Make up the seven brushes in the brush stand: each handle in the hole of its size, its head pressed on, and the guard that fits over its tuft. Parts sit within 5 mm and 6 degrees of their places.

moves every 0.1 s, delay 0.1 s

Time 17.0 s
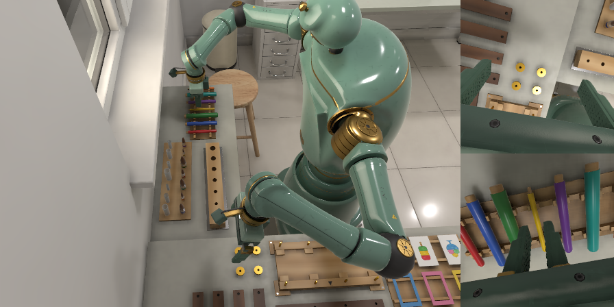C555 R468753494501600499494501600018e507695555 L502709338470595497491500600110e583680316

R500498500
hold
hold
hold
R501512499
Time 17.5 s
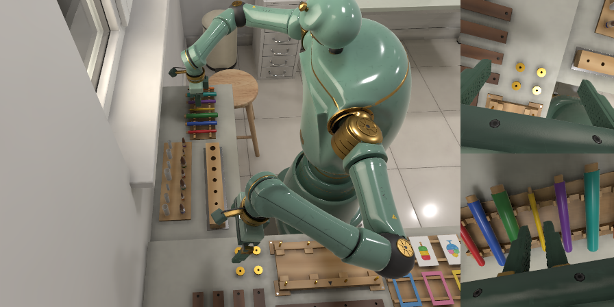C555 R468752494500600499494501600018e507695555 L502709338470595497491500600110e583680316

R501523499
R501525500
R500521500
R501512500
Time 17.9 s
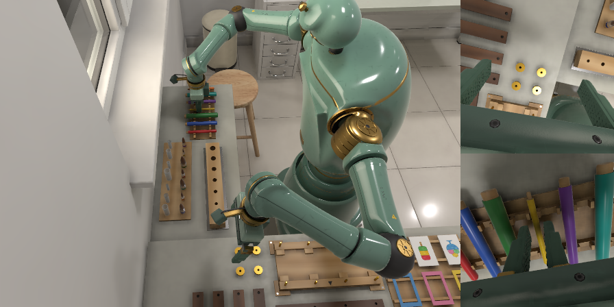C555 R468763494501600499494501600018e508701554 L502709338470595497491500600110e583680316

R501503500
hold
R500499500500500500482
hold
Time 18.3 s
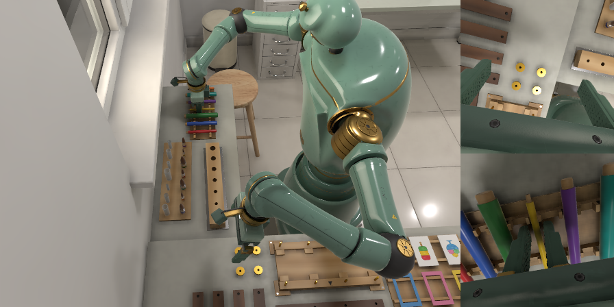C555 R468763494501600499494501600013e508701554 L502709338470595497491500600110e583680316

hold
hold
R501498500
R501491500
R503483500500500501500
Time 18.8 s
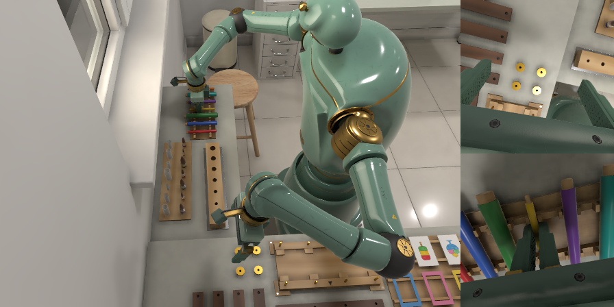C555 R468763494501600499494501600006e508700554 L502709338470595497491500600110e583680316

R513477501497498506500
R525474501494495511500
R530475496493494514500
R528477488493493514500
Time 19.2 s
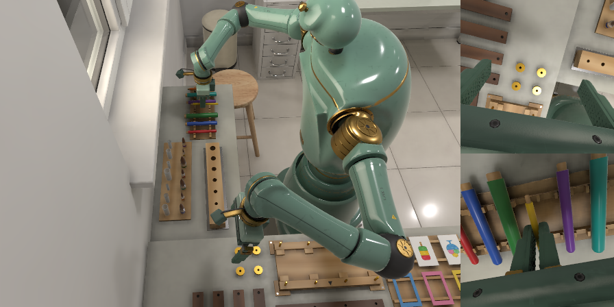C555 R473754494491599495490504599006e512697561 L502709338470595497491500600110e583680316

R521481476492493515500
R514485465492493515500
R508490455492493515500
R503494449492493516500
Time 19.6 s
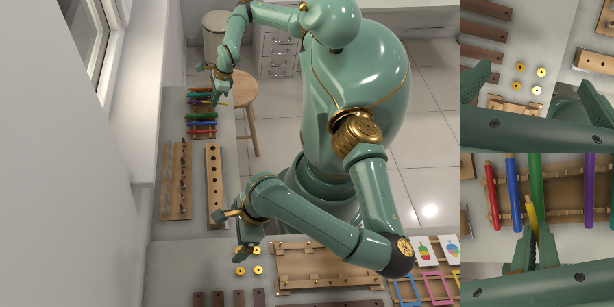C555 R483746484470594482478512597006e515698565 L502709338470595497491500600110e583680316

R501495446491493516500
R500494444491493516500
R500494444492493517500
R501494445492493517500
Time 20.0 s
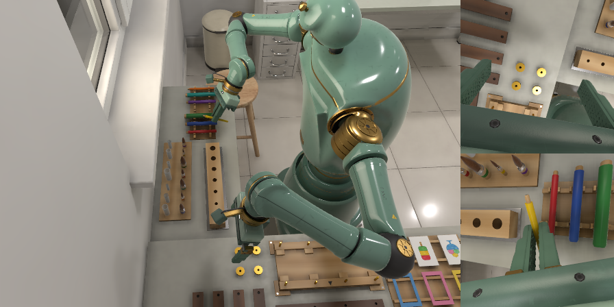C555 R484743461452582467465516592006e508706551 L502709338470595497491500600110e583680316

R502494446491493516500
R502495446491492516500
R501495446492492517500
R501494445492493517500
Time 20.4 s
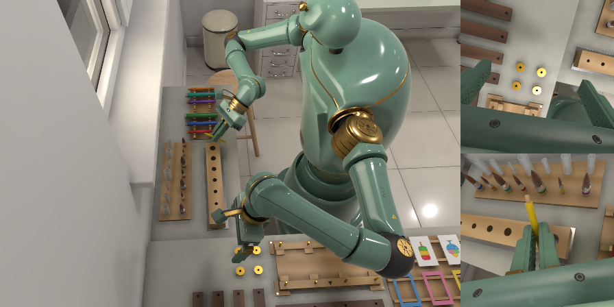C555 R484741438439563452451517585006e504715534 L502709338470595497491500600110e583680316

R503494445492493516500
R504494446492493516500e500506462
R503494447491492516500
R502494446492492517500
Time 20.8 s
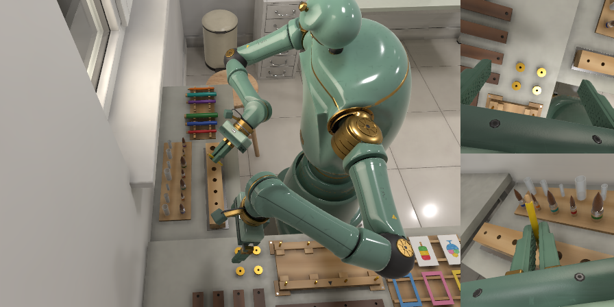C555 R485738410431538438437513577006e504720512 L502709338470595497491500600110e583679316

R504495446492493517500
R505495447492493516500
R505496448492493516500e508497459
R504498451493493515500
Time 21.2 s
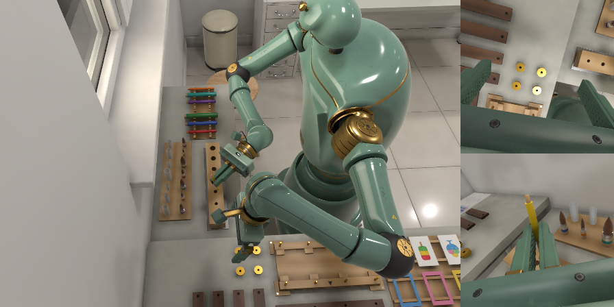C555 R486736390432516429429506570006e507721499 L502709337470595497491500600110e583679316

R503506463496495510500
R502513478
R501510491500499502500
R500504498
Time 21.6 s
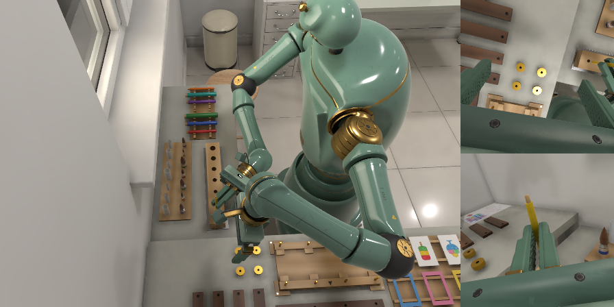C555 R488738373436501423423500564006e512721484 L502709337470595497491500600110e583680316

R500501500500500500500
hold
hold
R499504501
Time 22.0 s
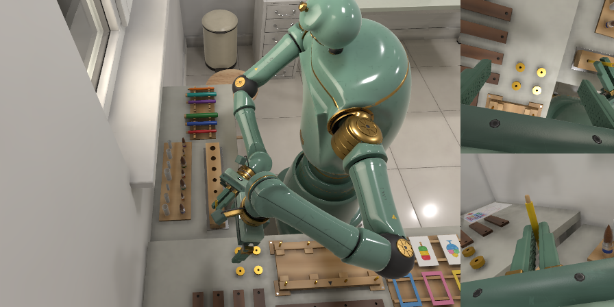C555 R488739373436500423423499564006e512721484 L502709337470595497491500600110e583680316

R499508501
R499509501
R500507500
R500505500
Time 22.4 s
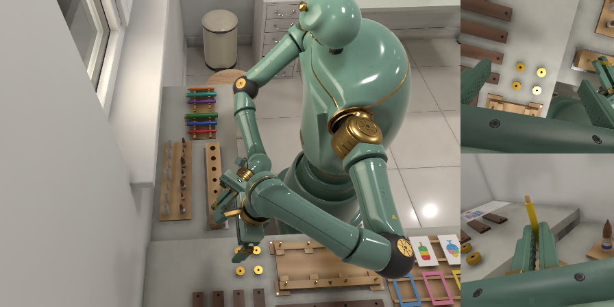C555 R488742373436500423423499564007e513723484 L502709338470595497491500600110e583680316

hold
hold
hold
R500507500
R500513500
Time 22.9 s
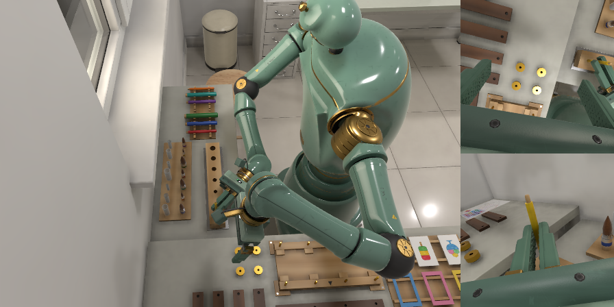C555 R488743373436500423423499564007e513723483 L502709338470595497491500600110e583680316

R500515500
R500512500500500500514
R500507500
hold
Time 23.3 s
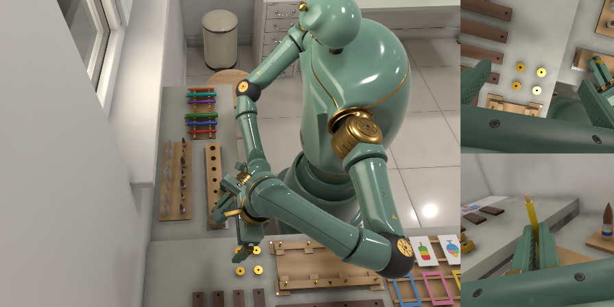C555 R488749373436500423423500564015e516725483 L502709338470595497491500600110e583680316

hold
R502499503
R509499511
R515497522500500499500
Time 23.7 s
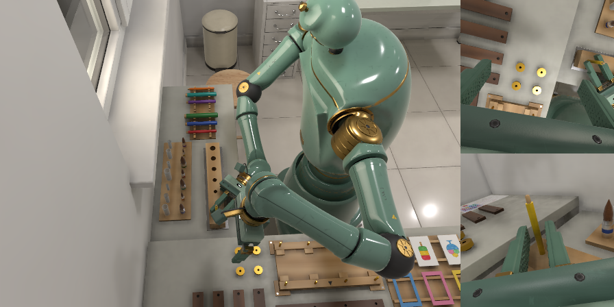C555 R488749374436500423423499564021e515726485 L502709337470595497491500600110e583680316

R512487533502502495500e488501531
R505478541505505490500e484495537
R499482547507506487500e485496540
R495491551507506486500e489498543
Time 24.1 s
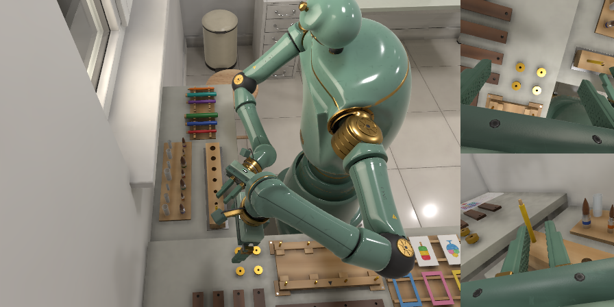C555 R492744386434509426426503567021e511726496 L502709338470595497491500600110e583679316

R494497554507506486500e493499544
R495500555507507486500e496498544
R495502556507507486500e498496544
R494502556507507487500
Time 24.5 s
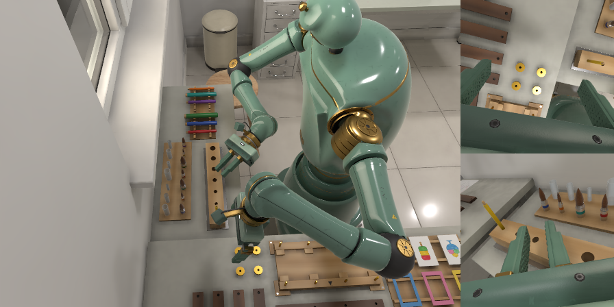C555 R490743410432531434433511574021e508725515 L502709338470595497491500600110e583680316

R494502556507506487500
R495502556507506486500
R495502556507507486500
R495502556508507486500
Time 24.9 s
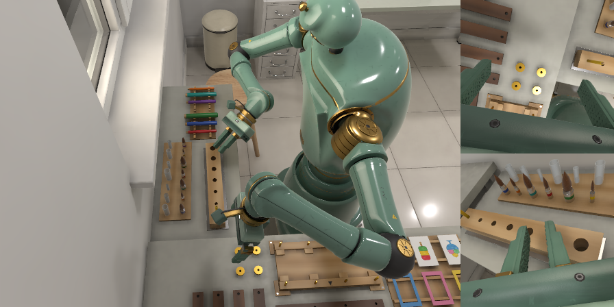C555 R488743434434551444443516581021e508722535 L502709338470595497491500600110e583680316

R495502557508507486500
R496502557507506486500
R497502557507506485500
R497502558507507485500
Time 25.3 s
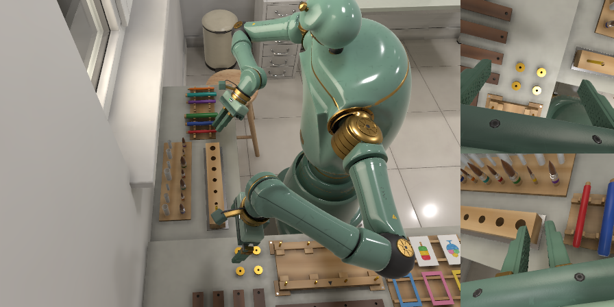C555 R486745461443571458456517588021e514709559 L502709338470595497491500600110e583680316

R496501558508507486500
R496501557508506486500
R497501557507506485500
R498501557507507485500
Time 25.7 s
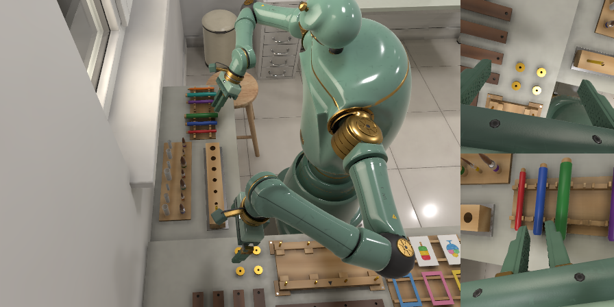C555 R484745483454584470466516593021e521700571 L502709338470595497491500600110e583680316

R498500557507507486500
R497500555507506486500
R492503552508506485500
R485506546508507484500
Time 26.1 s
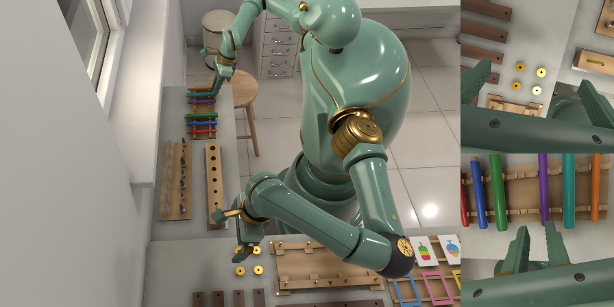C555 R483746510473595483480511597021e534691582 L502709338470595497491500600110e583679316

R474509534508507484500e481495489
R467512521508507485500
R469511510507505488500
R476508503505503492500
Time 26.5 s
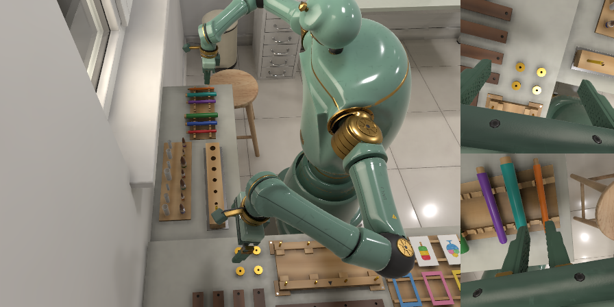C555 R471751523495600496492504600021e523690575 L502709338470595497491500600110e583680316

R487504500503502496500
R496501500
hold
hold
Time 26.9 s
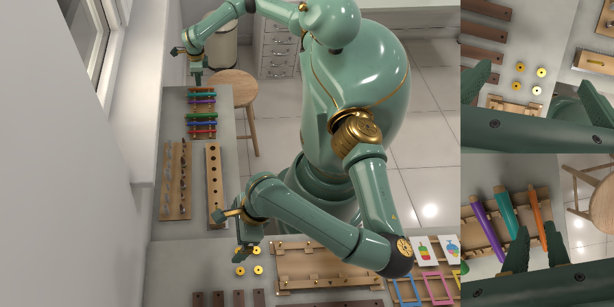C555 R466752523501600499494501600021e519691572 L502709338470595497491500600110e583680316

R500512500
R499524500
R499526501
R500521500
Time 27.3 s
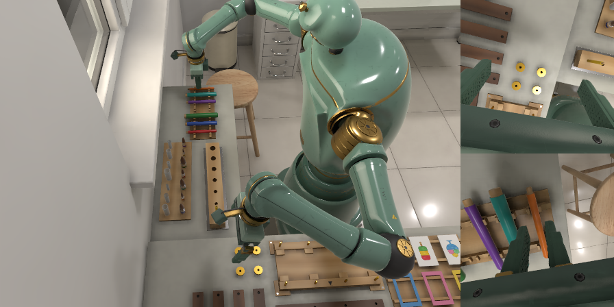C555 R466758523501600500494501600021e519693571 L502709338470595497491500600110e583680316

R501512500
R501504500
hold
R500499500500500501479
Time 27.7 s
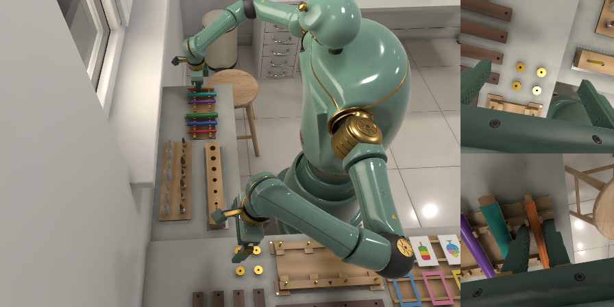C555 R466764523501600500494501600021e519696570 L502709338470595497491500600110e583680316

hold
hold
hold
R501498500
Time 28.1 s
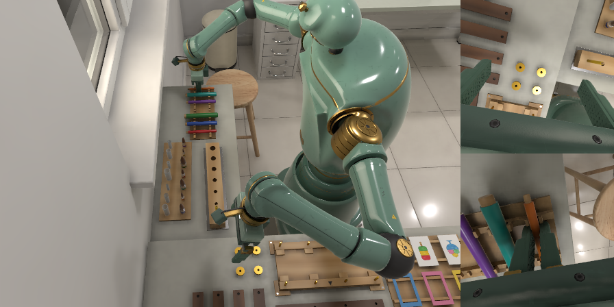C555 R466764523500600500494500600009e519696570 L502709338470595497491500600110e583680316

R501491500
R502483500499500501500
R514476501497498505500
R527473500495496509500
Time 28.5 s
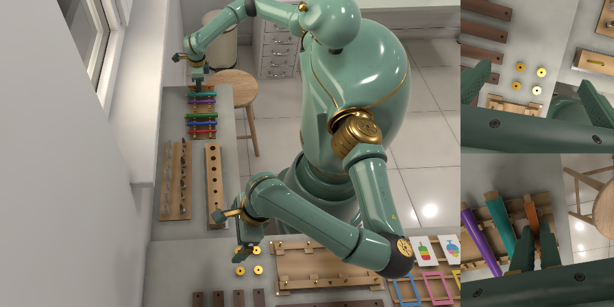C555 R467759523498600498493501600009e520694571 L502709337470595497491500600110e583680316

R532473494493494513500
R530475485492493514500
R522480470492493515500
R513487458492493515500
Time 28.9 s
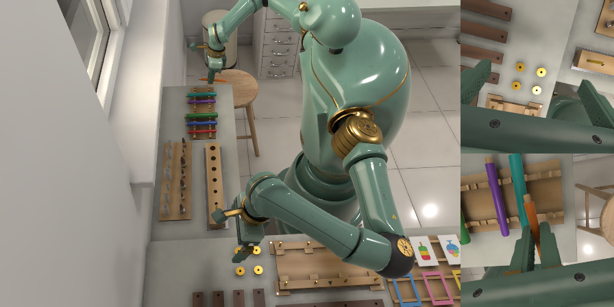C555 R479747519479597488483509598009e534690582 L502709338470595497491500600110e583680316

R506492450492493515500
R502494446492493515500
R501495443492493515500e475514480
R501495442492494515500
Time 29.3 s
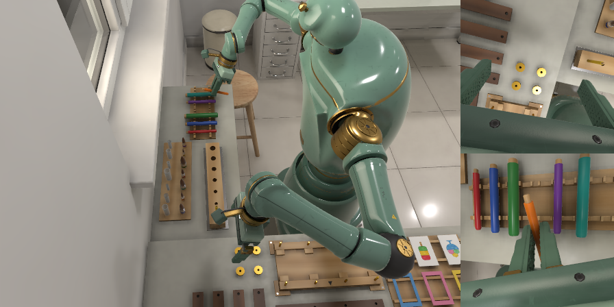C555 R482744497460588474471514595009e531694580 L502709338470595497491500600110e583680316

R501495443492494515500
R501495443492493515500
R501494443492493515500
R501494443493494515500
